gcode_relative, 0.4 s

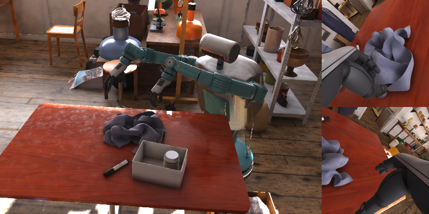R 740 -280 918, 9 0 -100, 100 0 9, 96, tips 15 -12 123, 21 106 124, 4 106 125. L 607 -95 862, 0 0 -100, -99 -17 0, 30, tips 15 -25 125, 21 -69 125, 4 -69 125. Camera 1559 921 1684, -59 -61 -52, -74 67 5

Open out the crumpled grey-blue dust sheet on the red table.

T1 G91 G1 X0.1 Y0.1 Z0.0
T2 G91 G1 X0.3 Y0.2 Z-35.1 A0.0 B0.0 C0.0 S30.2
